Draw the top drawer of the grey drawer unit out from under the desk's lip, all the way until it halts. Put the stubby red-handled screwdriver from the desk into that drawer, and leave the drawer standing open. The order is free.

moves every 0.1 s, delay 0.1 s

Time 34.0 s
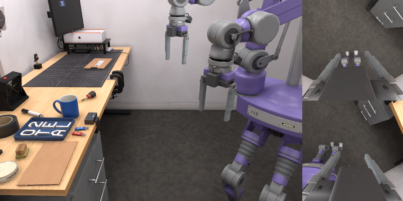C527 R527571483500600500431500573080e627491505 L550591403500600500431500573080e645499430

hold
R500502500 L500502500
R501508501e500507500 L501508501e501508501
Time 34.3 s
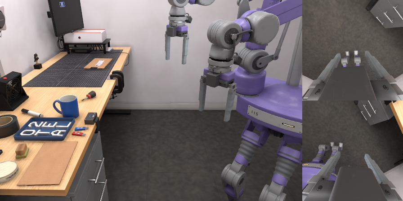C527 R527571483500600500431500573080e627491505 L550591403500600500431500573080e645499430

R501515501e501515501 L501515501e502517501
R501519501e500521501 L501520501e501524501
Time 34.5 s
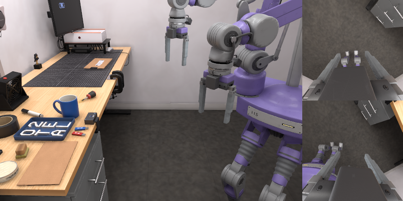C527 R527574483500600500431500573080e627492506 L550594403500600500431500573080e645500430

R501522501500500500500e499521501 L501522501500500500500e500524501
R499524500e498520501 L500524500e499523500
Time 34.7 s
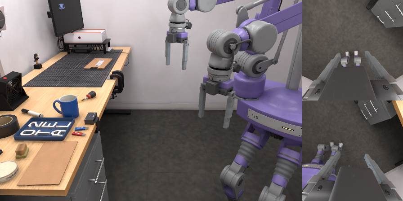C527 R527578483500600500431500573080e627496506 L550599404500600500431500573080e646505431

R498522499e499520500 L499522499e500522500
R499519499e500520501 L499519499e500522500
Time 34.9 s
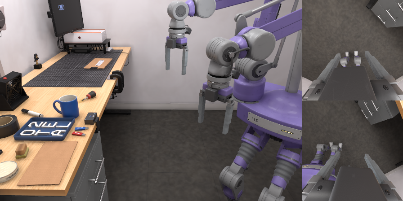C527 R527584483500600500431500573080e626501506 L550604404500600500431500573080e646510431

R501519500e500520500 L500519500e500521500
R500520500e500519500 L500519500e500521500
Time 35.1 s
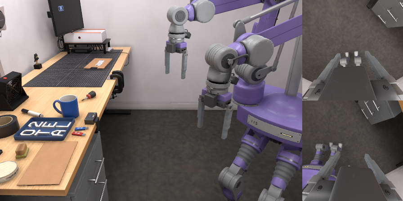C527 R527588483500600500431500573080e626505506 L550608404500600500431500573080e646515431

R499520499e500519500 L499520499e500521500
R499521499e499519500 L499521499e499521500
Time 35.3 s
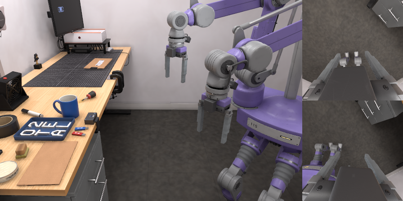C527 R527593483500600500431500573080e626509506 L550613404500600500431500573080e646520431

R500520500e500519500 L500520500e500520500
R500520500e500519499 L500520500e500520500
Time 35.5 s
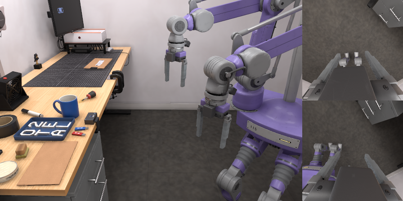C527 R527597483500600500431500573080e626514506 L550618403500600500431500573080e645524431

R500520500e500520499 L499520500e500520499
R500520499e501520499 L499520500e500520499
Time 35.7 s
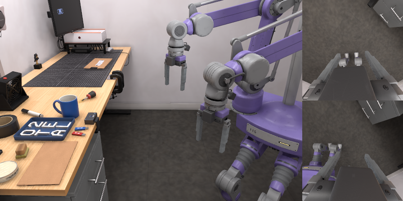C527 R527602483500600500431500573080e626518506 L550622403500600500431500573080e645529431

R500518500e501520499 L500518500e501519499
R500513500e502520498 L500513500e503519500
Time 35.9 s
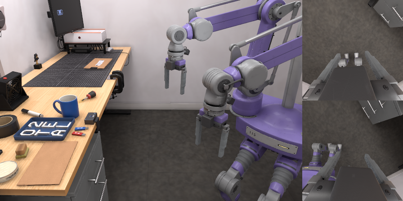C527 R527606482500600500431500573080e626522506 L550626403500600500431500573080e645533430

R500506500e502514499 L500506500e503512500
hold
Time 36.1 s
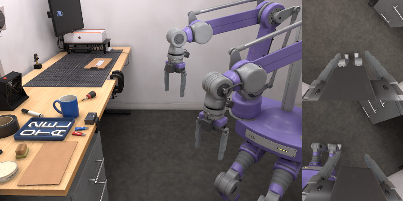C527 R527609483500600500431500573080e626527505 L550629403500600500431500573080e646537430

hold
hold
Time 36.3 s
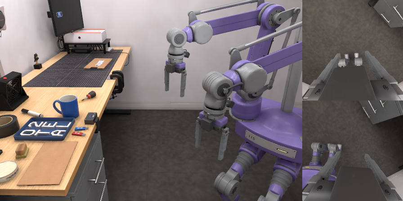C527 R527608483500600500431500573080e627528505 L550628403500600500431500573080e646538430

hold
R499501499
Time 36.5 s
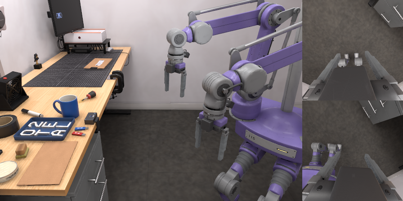C527 R527608483500600500431500573080e627528505 L550629403500600500431500573080e646538430

R494505496500499501500
R488511492501497502494
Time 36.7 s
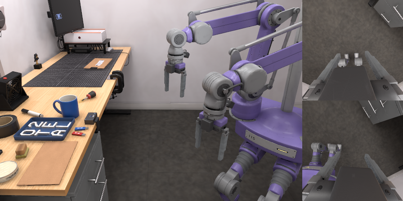C527 R526609482500600500431500572080e626528505 L550629403500600500431500573080e646538430

R478518485503495504500
R470525479505493505489
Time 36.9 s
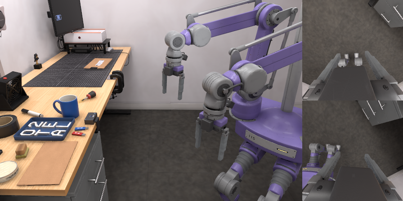C527 R523612480498600501429498570078e624528505 L550629403500600500431500573080e646538430

R464529476506491506500
R462530474506490507495
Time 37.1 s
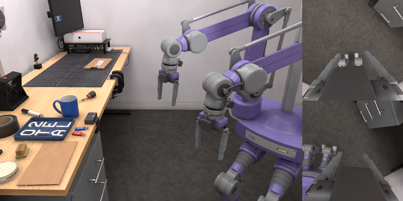C527 R515618475494600505425492566069e617528503 L550629403500600500431500573080e646538430

R461531473506489508500
R461531474506488509495
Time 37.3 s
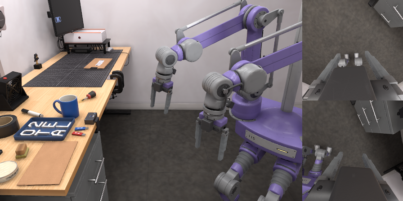C527 R507624469488599509421484559064e608530501 L550629403500600500431500573080e646538430

R461531474506488509500
R461531475507488509495
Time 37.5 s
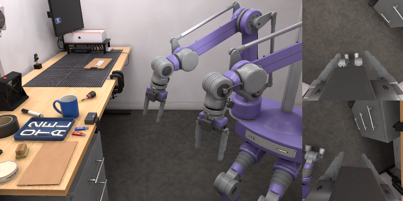C527 R498631463480597513417476551059e600532497 L550629403500600500431500573080e646538430

R461532477507487509500
R461533479507487509500
